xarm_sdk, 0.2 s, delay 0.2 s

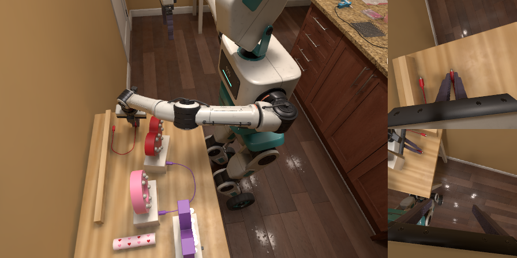R 313 -381 350, 0 0 -100, 0 -100 0, 128. L 556 -108 31, 3 -27 -96, -97 21 -9, 12. Base. Camera 451 632 927, -15 -57 -80, -97 25 1
right.set_servo_cartesian([313.5, -381.0, 350.0, -180.0, 0.1, 0.0])
right.set_gripper_position(850)
left.set_servo_cartesian([555.9, -108.0, 30.8, -174.7, -15.2, -103.3])
left.set_gripper_position(78)
base.move(0.0, 0.0, 0.0)

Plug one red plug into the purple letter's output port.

right.set_servo_cartesian([313.1, -381.0, 350.1, -180.0, 0.0, 0.0])
left.set_servo_cartesian([486.1, -122.5, 71.9, -174.8, -15.1, -120.0])
left.set_gripper_position(0)
base.move(0.2, -0.1, 0.0)
